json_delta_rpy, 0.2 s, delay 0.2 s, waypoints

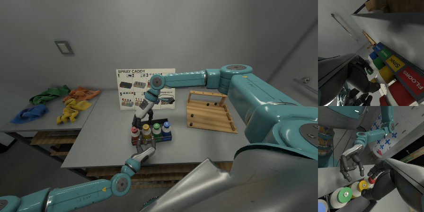R 430 -158 164, 0 1 -100, -13 99 1, 43, tips 15 18 124, 24 75 125, 7 76 125. L 390 -140 109, 91 -40 -9, 41 91 0, 24, tips 15 -20 124, 15 -73 125, 7 -44 74. Base. Head -32 45. Camera 115 -43 616, 60 -38 -70, -54 -84 0

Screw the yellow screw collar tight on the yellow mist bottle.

{"right": {"position": {"x": 0.6, "y": -2.8, "z": -26.0}, "grip": 0.46, "thumb": {"thumb_x": -0.1, "thumb_y": 0.0, "thumb_z": 0.0}, "index": {"index_x": 0.5, "index_y": -0.2, "index_z": 0.1}, "middle": {"middle_x": 0.0, "middle_y": 0.7, "middle_z": 0.8}}, "left": {"position": {"x": 31.5, "y": -17.6, "z": -2.0}, "rotation": {"roll": -0.8, "pitch": -0.2, "yaw": 0.0}, "thumb": {"thumb_x": -0.1, "thumb_y": 0.1, "thumb_z": 0.1}, "index": {"index_x": 0.0, "index_y": 0.1, "index_z": 0.0}, "middle": {"middle_x": 0.0, "middle_y": 0.0, "middle_z": -0.7}}, "base": {"forward": 0.1, "left": 0.0, "turn_left": 0.0}, "head": {"pan": -0.2, "tilt": -0.1}}
